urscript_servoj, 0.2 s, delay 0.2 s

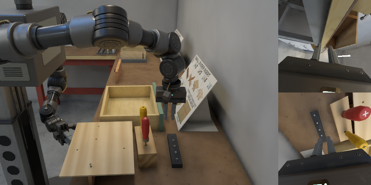R joints 103 14 -125 69 -63 23 60, 636 -199 995, 0 2 -100, -100 5 0, 16. L joints -10 14 -86 86 40 20 -85, 198 -97 789, 67 -74 0, 0 0 100, 24. Torso joints 804. Base. Camera 530 -995 1469, -1 91 -42, 100 2 0
servoj([1.7959, 0.2410, -2.1772, 1.2025, -1.1048, 0.4093, 1.0419]) # right
rq_move(217) # right
servoj([-0.1741, 0.2381, -1.4962, 1.4939, 0.7064, 0.3458, -1.4851]) # left
rq_move(200) # left
set_torso([0.804])
set_base([0.000, 0.000, 0.0000])

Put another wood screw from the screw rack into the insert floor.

servoj([1.5617, 0.0147, -2.2471, 0.7617, -1.0619, 0.4649, 0.7975]) # right
servoj([-0.1740, 0.2393, -1.4983, 1.5006, 0.7067, 0.3417, -1.4897]) # left
set_torso([0.802])
